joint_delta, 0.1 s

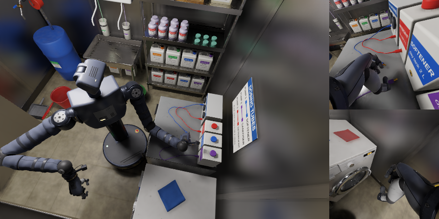R joints 81 83 -94 138 42 -64 93, 438 -288 184, 9 23 -97, 93 -36 0, 17, tips 17 24 106, 17 69 107, 6 44 74, -10 40 66, -22 39 59. L joints 28 2 21 84 -54 -112 120, 474 481 63, 21 35 -91, 87 -48 2, 16, tips 17 -25 106, 17 -69 108, 6 -43 74, -10 -40 66, -21 -40 59. Torso joints 778. Base. Camera 712 51 1303, -41 28 -87, 51 86 4

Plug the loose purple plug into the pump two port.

R500500500500500500500501t500500500i500500500m500500499r500500499l501500500 L513488502426498531559501t500501501i500500500m500500500r500500499l500500499 B500500500
